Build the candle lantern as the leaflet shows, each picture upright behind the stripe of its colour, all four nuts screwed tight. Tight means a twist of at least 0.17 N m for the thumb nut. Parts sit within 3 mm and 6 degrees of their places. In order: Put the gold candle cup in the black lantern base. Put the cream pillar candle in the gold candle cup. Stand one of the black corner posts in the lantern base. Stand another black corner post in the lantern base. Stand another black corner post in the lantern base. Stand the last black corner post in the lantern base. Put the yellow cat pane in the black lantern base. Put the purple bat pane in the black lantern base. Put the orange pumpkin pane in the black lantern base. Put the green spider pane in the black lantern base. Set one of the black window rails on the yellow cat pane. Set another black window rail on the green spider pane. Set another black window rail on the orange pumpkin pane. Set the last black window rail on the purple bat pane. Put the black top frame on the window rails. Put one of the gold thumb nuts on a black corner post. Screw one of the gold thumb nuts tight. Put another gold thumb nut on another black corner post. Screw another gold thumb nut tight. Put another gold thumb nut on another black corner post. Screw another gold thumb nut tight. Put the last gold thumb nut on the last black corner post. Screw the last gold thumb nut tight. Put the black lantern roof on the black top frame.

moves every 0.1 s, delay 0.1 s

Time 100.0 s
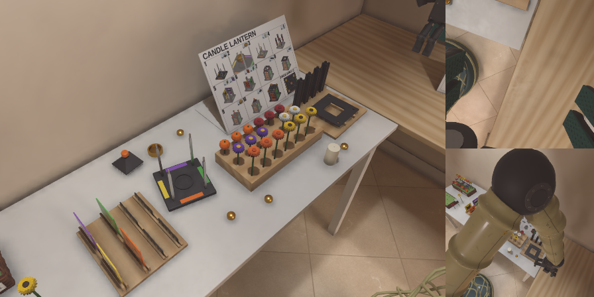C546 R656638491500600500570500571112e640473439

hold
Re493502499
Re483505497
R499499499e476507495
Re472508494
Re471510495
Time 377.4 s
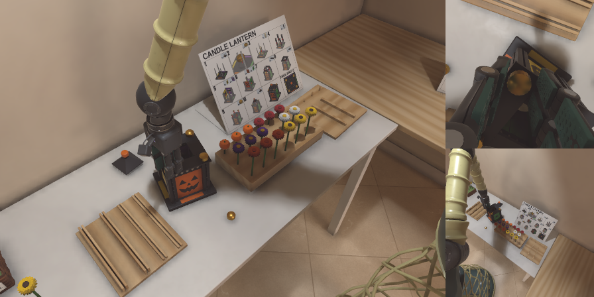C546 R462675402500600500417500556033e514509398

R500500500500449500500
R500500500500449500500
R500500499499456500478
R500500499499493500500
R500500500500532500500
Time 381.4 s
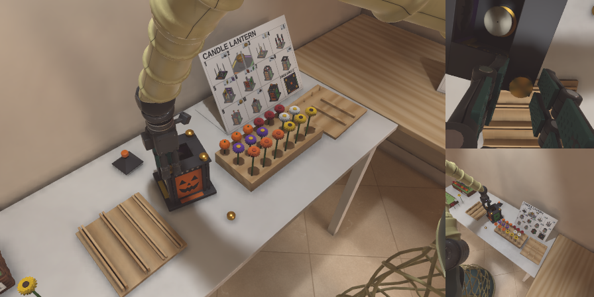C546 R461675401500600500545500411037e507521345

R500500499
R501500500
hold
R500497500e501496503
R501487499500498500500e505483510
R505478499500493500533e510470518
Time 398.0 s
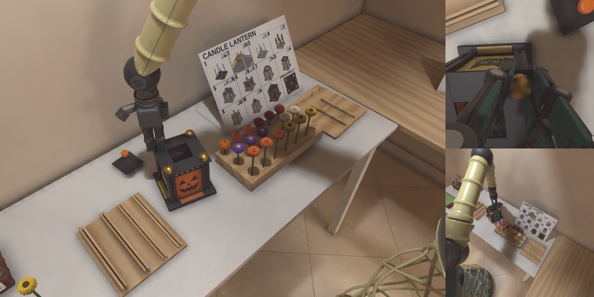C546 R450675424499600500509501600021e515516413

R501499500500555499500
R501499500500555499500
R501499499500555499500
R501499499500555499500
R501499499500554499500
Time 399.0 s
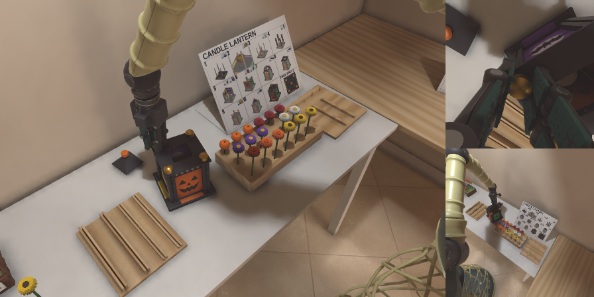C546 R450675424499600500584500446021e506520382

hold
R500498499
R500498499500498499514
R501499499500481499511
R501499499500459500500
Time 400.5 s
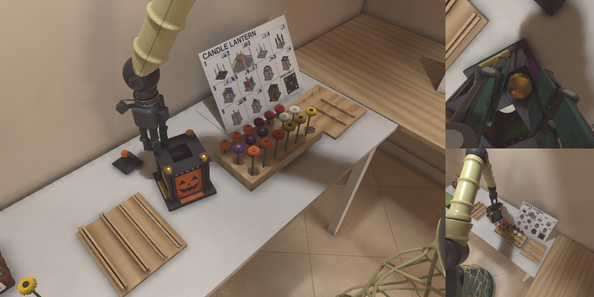C546 R450675424500600501511499599033e516517416

R500499499499446500500
R500499500500446500500
R500500499500445500500
R500500499500445500500
R500500500500445500500
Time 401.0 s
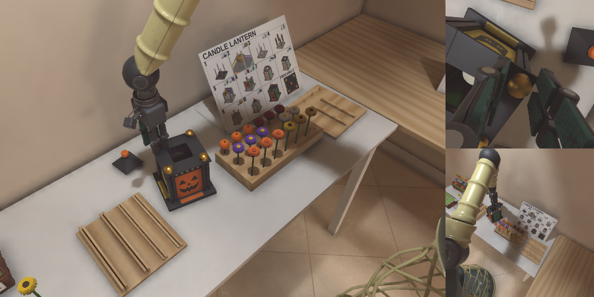C546 R450675424500600500419500559033e522521432

R501500500500445500500
R501500500499446500500
R500500499499446500500
R500500499500445500500e514516525
R501500499500445500500
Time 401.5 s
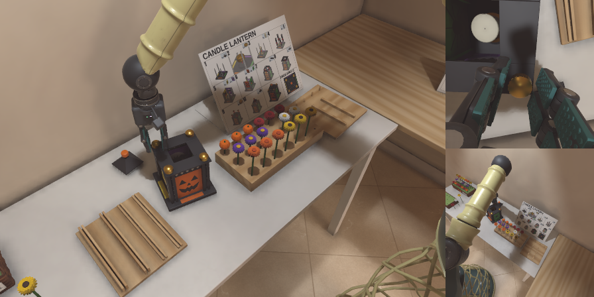C546 R450675424500600500408500460033e529529446

R500499500499445500500
R500499500499445500500
R501501500500446500500
R500500499500449501479e509515515
R500499498500479501500
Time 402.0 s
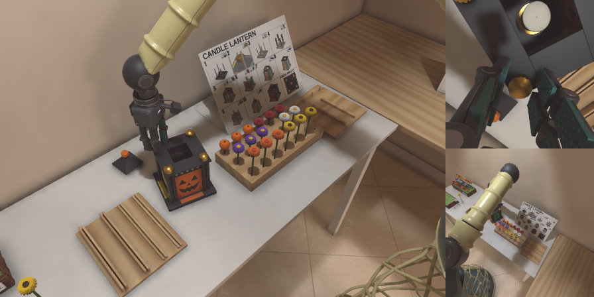C546 R450675425500600500488500401033e534537455

R501499500500522500500
R500499499500547500500
R500499499500554500500
R500499500500556500500e490487484
R500499500500556500500
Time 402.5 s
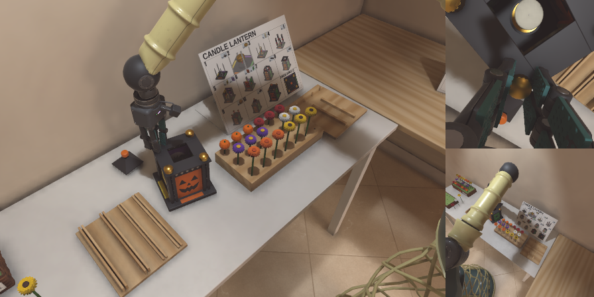C546 R450675425500600500438500421021e531532450

R500499500500555500500
R500499499501555499500
R500499499501555499500
R501499499501555499500e488486475
R501499500501555499500
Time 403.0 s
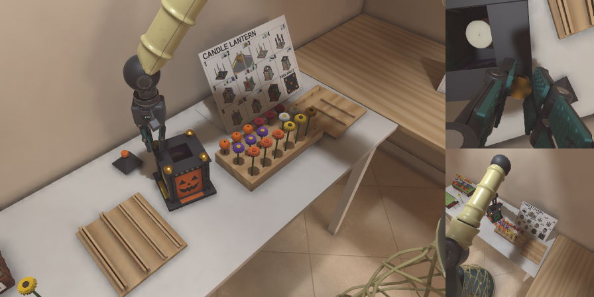C546 R450675425500600499401500515021e525524437

R501499500501555499500
R501499499500556499500
R501499499500556499500
R501499500500555499500
R500499499500554499500
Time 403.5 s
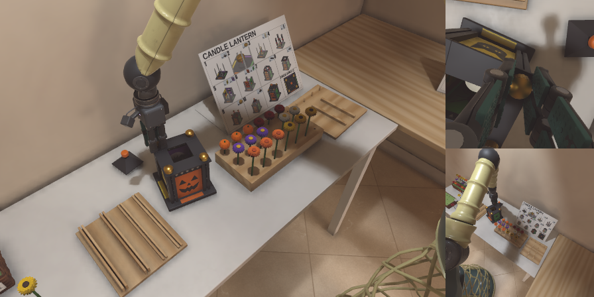C546 R450675424499600499464500593021e518518422

R500499499500555499500
R500499499500555499500
R500499499500555499500
R501499499500555499500
R501499499501555499500
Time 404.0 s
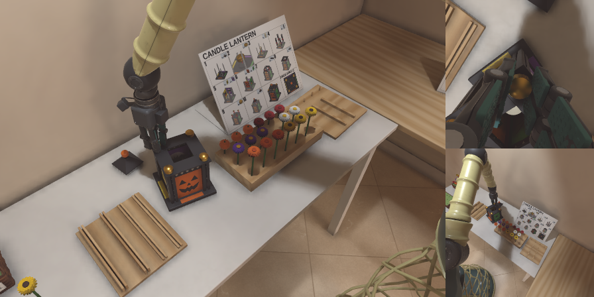C546 R450675424500600499563501578021e512516405

R501499499501554499500
R500499499500554499500e491503472
R500498499500555499500
R500498500500555499500
R500499500501554500514
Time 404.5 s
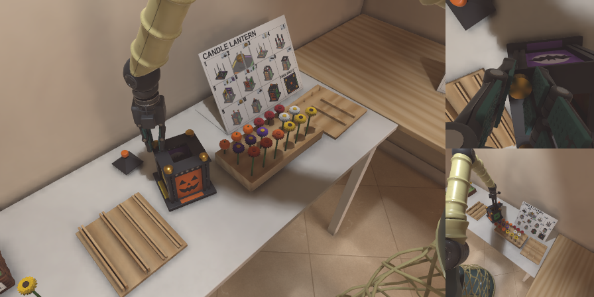C546 R450675424500600499599500485021e507518389

R500499499501526500512
R500499499501481499500
R501500501500453499500
R501500502500445500500
R501500501500444500500
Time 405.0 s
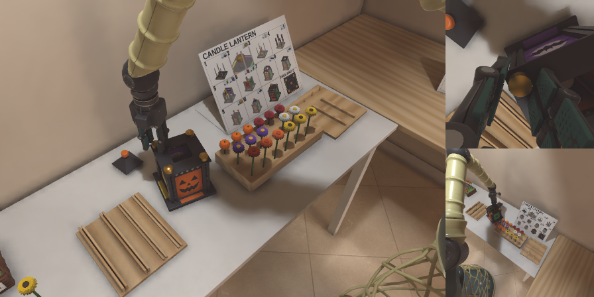C546 R450675424500600500600500495033e508517393

R500499499500445500500
R500498499500445500500
R500499499500445500500
R500500500500446500500
R501500500499445500500
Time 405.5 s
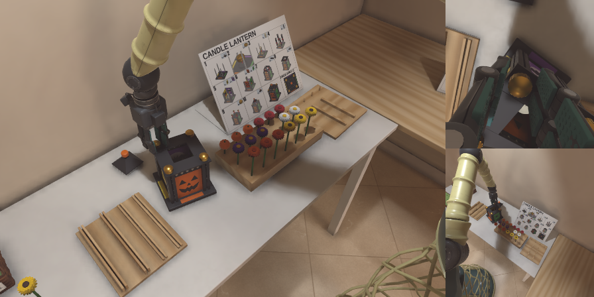C546 R450675424500600500554500584033e513516409

R501499499499445500500
R500499499500446500500
R500500500500446500500
R500501500500445500500e513510533
R500500500500445500500
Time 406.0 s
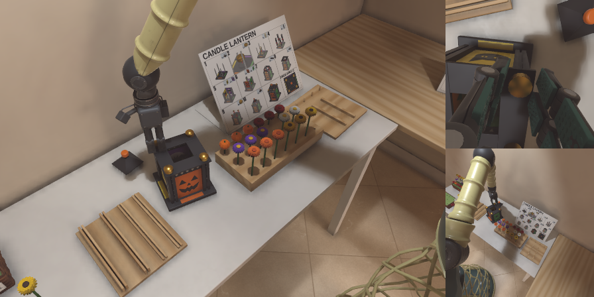C546 R450675424500600500454500589033e520519426

R500500500500445500500
R500500499500445500500
R501500499500445500500
R501499499499445500500
R500499500499446500500
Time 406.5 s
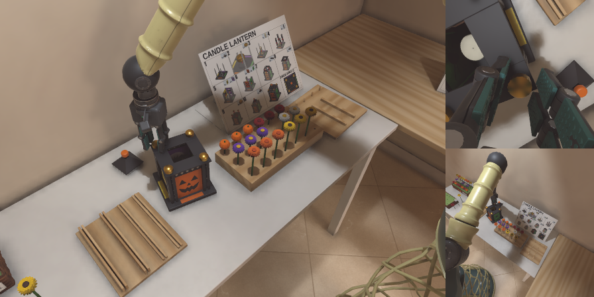C546 R450675425500600500400500504033e526526441

R500500500500446500500e513516525
R500500499500445500500
R500500499499445500500
R500500499499445500500
R500500500500446501500
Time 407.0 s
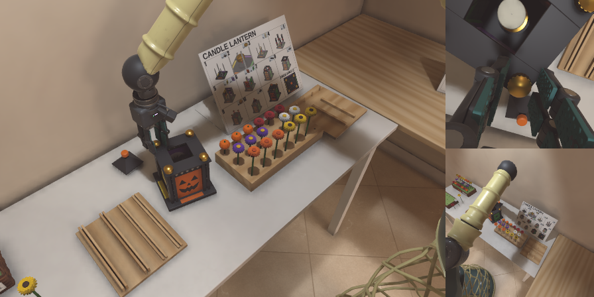C546 R450675425501600500446500416033e532534452

R500499500500447501500e510514515
R500500499500459500500
R500500500500481500500
hold
hold
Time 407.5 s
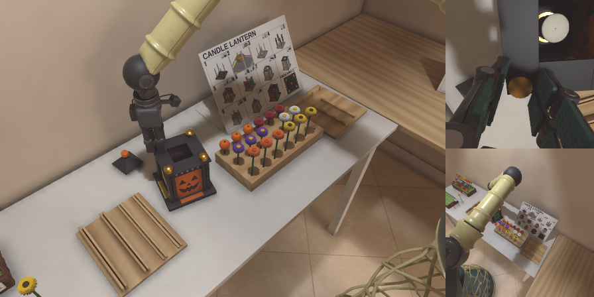C546 R449675425500600500511500401033e535539457

hold
R501499499500522500478
R501500500500544500500
R500499499500553500500e492488488
R500499500500555500500
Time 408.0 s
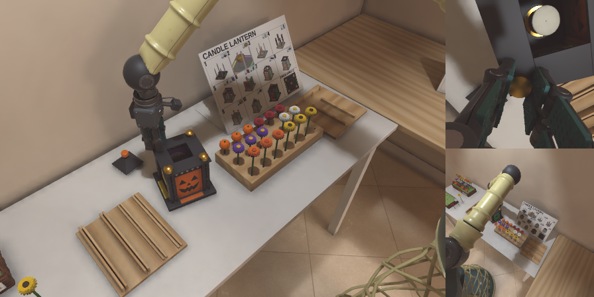C546 R450675425500600500469500405021e533535453

R500499500500555500500
R501499500500555500500
R501499499500556499500e490484480
R501499499501555499500
R501499499501555499500
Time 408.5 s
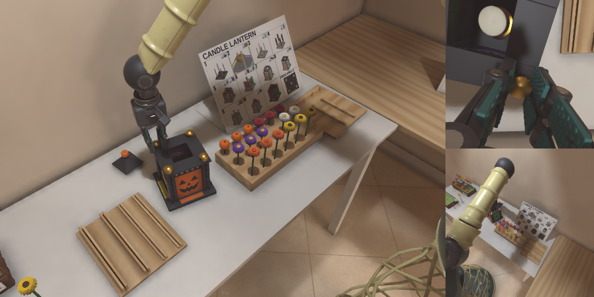C546 R450675425499600499402499480021e527526442

R500499499500555499500e488487476
R501499500500555499500
R501499500500555499500
R501499500501555499500
R500499499501555499500
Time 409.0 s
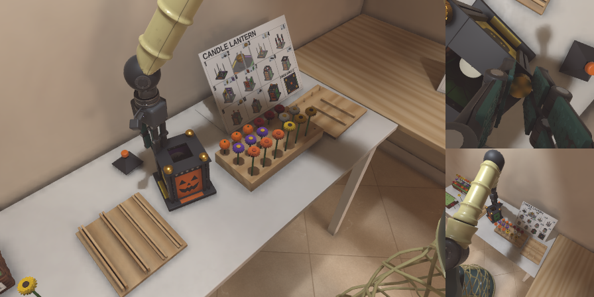C546 R450675425499600499433500575021e520520428

R500499499500555499500
R501499499500555499500
R501499499500555499500
R500499499500555499500e490497472
R500499499500555499500
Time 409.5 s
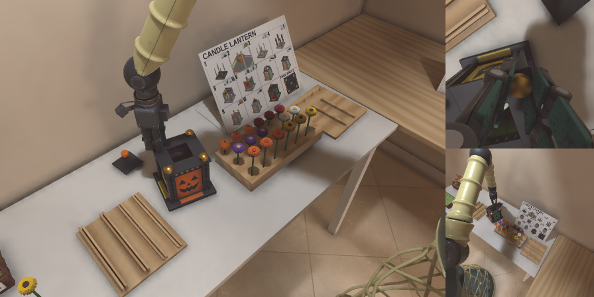C546 R450675424499600500531500595021e514516412

R500499500500555499500
R500499500500555499500
R500499499501555499500
R500499499501555499500
R500499499501554499500
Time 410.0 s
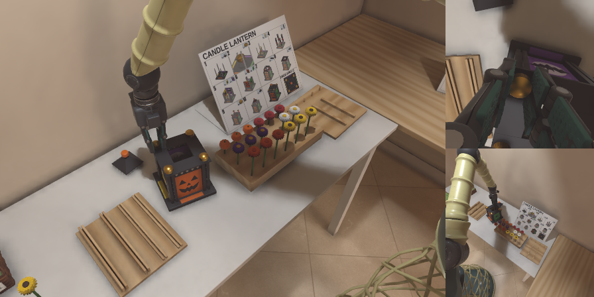C546 R450675424500600499598500520021e509517395

R500499499501554499500
R500499499501553500500
R500499499500536500500
R500499499500514500500
hold
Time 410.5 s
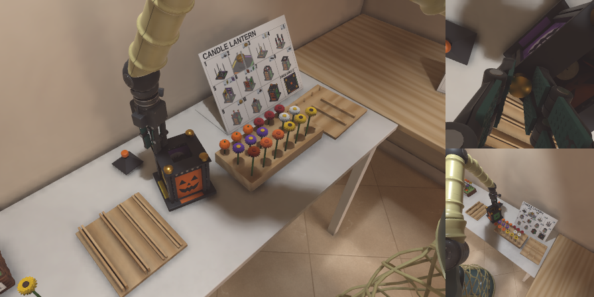C546 R450675424500600500582500443022e506519383

hold
R500499499500510500500
R500499499500518500500
R500499499500514500500
hold
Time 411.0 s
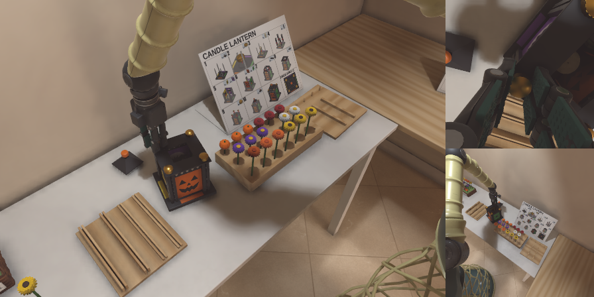C546 R450675424500600500572500431021e505520380

R500499499500503500500
hold
R500499499500502500515
hold
hold
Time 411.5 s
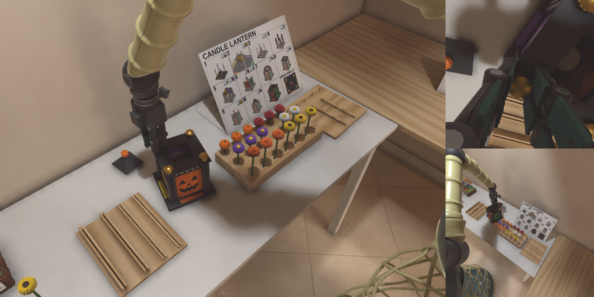C546 R450675424500600500571500430027e505520380

hold
hold
hold
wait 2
R501500500
R501500501
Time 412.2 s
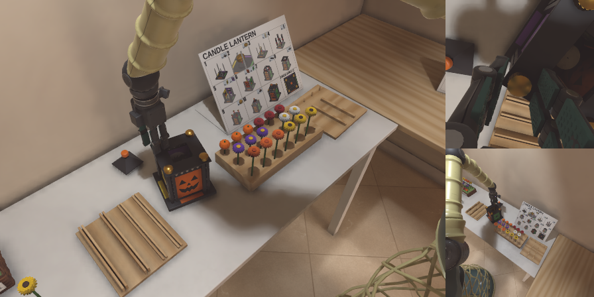C546 R450675424500600500570500429037e505520380

hold
hold
hold
R499487499
R495477501500500500538
R481479509500497500500
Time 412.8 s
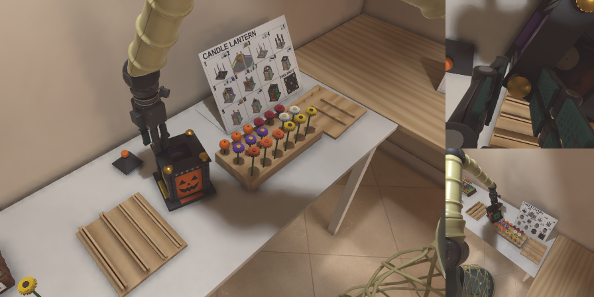C546 R449672425500600500570500429037e506517379

R467490517500494500500
R457504522500493500500
R457517522500493500500
R461526520500494500500
R466531516500494501500
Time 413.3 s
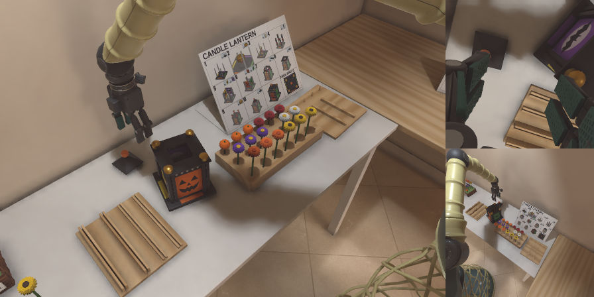C546 R430672434501600500577499437075e502535386

R473530513500495501500
R480525510501497501500
R489515506
R497505501500499502500
hold
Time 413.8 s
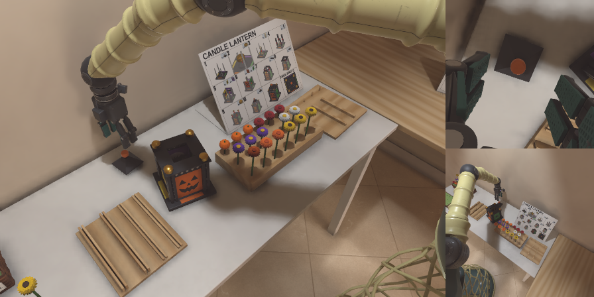C546 R419685440501600500581499441075e499551392

hold
hold
hold
R500500499
R500500499
